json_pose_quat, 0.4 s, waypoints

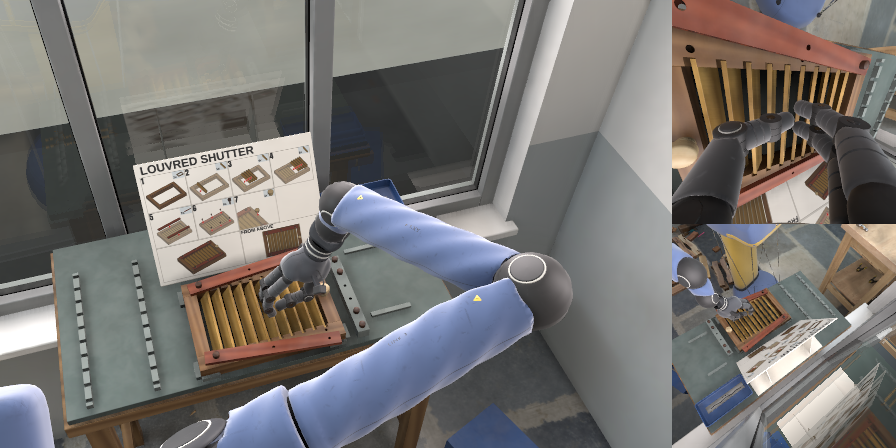R 428 -612 83, 15 43 -89, 30 84 45, 0, tips 0 1 169, 15 22 179, -15 23 179. Base. Camera -363 -110 1386, 52 -43 -74, -61 -79 3
{"arm": {"position": [0.428, -0.612, 0.083], "rotation": [0.038, 0.164, 0.958, 0.230], "gripper": 0.000, "thumb": [0.000, 0.001, 0.169], "index": [0.015, 0.022, 0.179], "middle": [-0.015, 0.023, 0.179]}, "base": [0.000, 0.000, 0.000]}

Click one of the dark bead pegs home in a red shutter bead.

{"arm": {"position": [0.429, -0.618, 0.087], "rotation": [0.039, 0.164, 0.960, 0.221], "gripper": 0.028, "thumb": [0.000, -0.027, 0.171], "index": [0.015, 0.038, 0.165], "middle": [-0.015, 0.038, 0.165]}}
